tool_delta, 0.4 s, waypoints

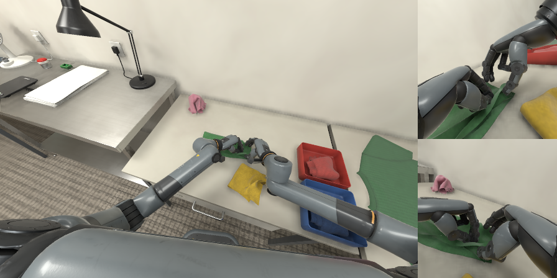R 191 577 384, -32 88 35, 28 -26 92, 42, tips 17 17 124, 26 76 125, 6 76 124, -13 40 67. L 157 602 397, 57 82 -3, -59 39 -71, 0, tips 16 -45 122, 24 -52 125, 6 -47 121, -14 -43 56. Base. Head 6 52. Camera 1420, 0 79 62, 100 0 0

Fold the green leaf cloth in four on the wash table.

R499501501500500500499t500500500i500501500m500500500r500500500 L491510516498500499500t505470483i498519491m500512494r500500500 B500500500 E499500
